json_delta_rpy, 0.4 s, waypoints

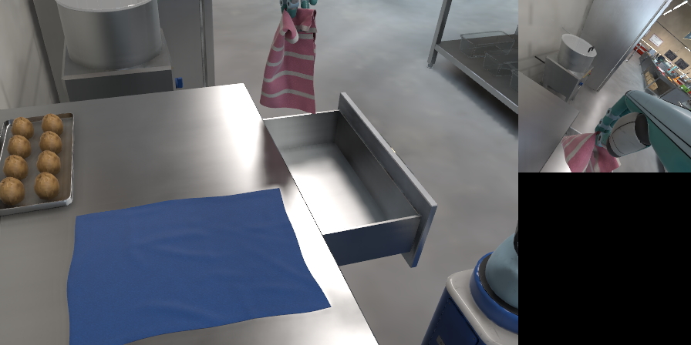R 753 392 1127, 0 0 -100, 100 -1 0, 0, tips 21 49 148, 27 64 150, 8 60 150, -15 57 145, -32 60 130. Camera -235 748 1509, 75 -22 -63, -27 -96 3

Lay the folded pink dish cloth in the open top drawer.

{"arm": {"position": {"x": 28.0, "y": -80.5, "z": -66.3}, "rotation": {"roll": -0.3, "pitch": -0.2, "yaw": -0.2}, "thumb": {"thumb_x": 3.0, "thumb_y": 43.2, "thumb_z": -24.4}, "index": {"index_x": -4.6, "index_y": -25.6, "index_z": -13.0}, "middle": {"middle_x": -2.5, "middle_y": -14.0, "middle_z": -7.3}, "ring": {"ring_x": 0.0, "ring_y": -0.1, "ring_z": 0.0}, "little": {"little_x": 0.1, "little_y": 0.4, "little_z": 0.0}}}
